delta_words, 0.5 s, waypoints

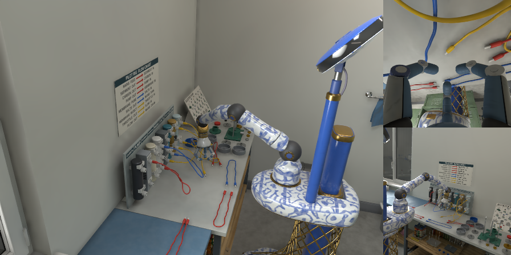R 109 1047 1754, 10 98 -18, 91 -2 40, 37, tips 0 -27 132, 23 13 133, -23 13 133. Base. Camera 1158, 1 43 90, 100 -2 0

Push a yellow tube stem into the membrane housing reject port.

R down 82 tipaway 0 open 1t500500500i500501500m500500500 B500500500
